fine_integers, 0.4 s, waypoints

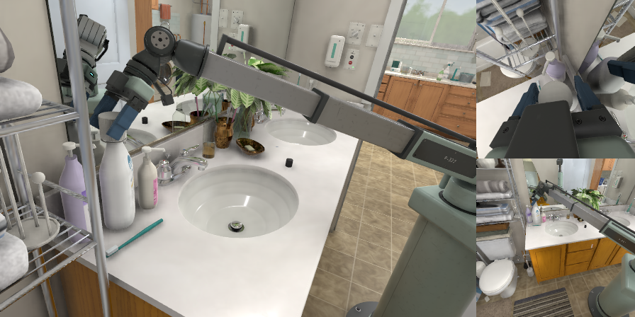R 1181 -118 245, 56 33 -76, 50 -86 -1, 72. Camera 1122 523 480, -33 -84 -43, -94 32 11
118080,-11773,24513,-26907,-7255,-9857,7217

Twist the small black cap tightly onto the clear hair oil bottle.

118068,-11780,24447,-26919,-7254,-9838,7635
